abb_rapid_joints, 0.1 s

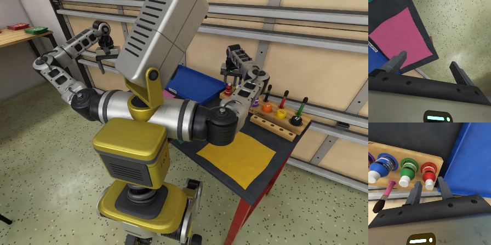R joints 90 23 -86 49 81 -83 29, 643 -219 102, 21 -1 -98, 6 100 0, 42. L joints 113 68 -93 93 -80 108 -132, 426 385 222, 0 0 -100, -36 93 0, 110. Torso joints 256. Base. Camera -349 -238 648, 72 22 -66, 27 -96 -3
T_ROB_R: MoveAbsJ [90.0,23.2,-85.6,48.6,81.1,-82.7,29.3], vmax, fine, tool0;
T_ROB_R: g_MoveTo 41.6;
T_ROB_L: MoveAbsJ [112.9,67.6,-92.9,92.8,-80.0,107.6,-132.1], vmax, fine, tool0;
T_ROB_L: g_MoveTo 110.0;
Set_torso [255.8];
Set_base [0.0,0.0,0.0];

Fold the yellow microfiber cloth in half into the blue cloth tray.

T_ROB_R: MoveAbsJ [90.3,23.3,-85.5,49.1,81.1,-83.1,29.5], vmax, fine, tool0;
T_ROB_L: MoveAbsJ [112.9,67.6,-92.9,93.2,-80.0,107.5,-131.5], vmax, fine, tool0;
